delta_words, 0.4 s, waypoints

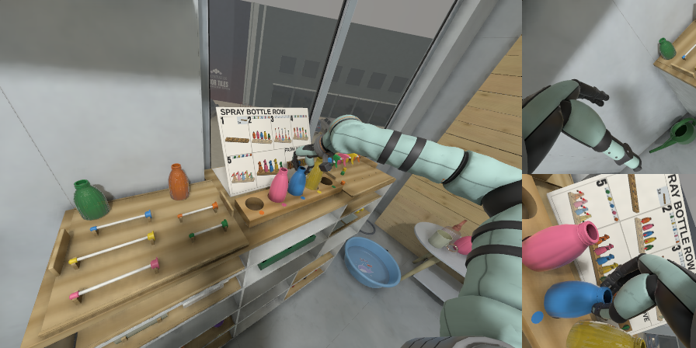R 180 285 496, 20 95 25, -73 -2 68, 20, tips 12 22 104, 17 55 106, 3 54 105. L -457 79 -53, 0 100 0, 50 0 -86, 81, tips 13 10 103, 18 -89 104, 3 -90 105. Base. Head -31 19. Camera 415, 8 55 83, 99 -15 0

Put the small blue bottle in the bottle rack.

R right 0 open 7t500496500i500504500m500503500 L right 0 tipaway 0 B500500500
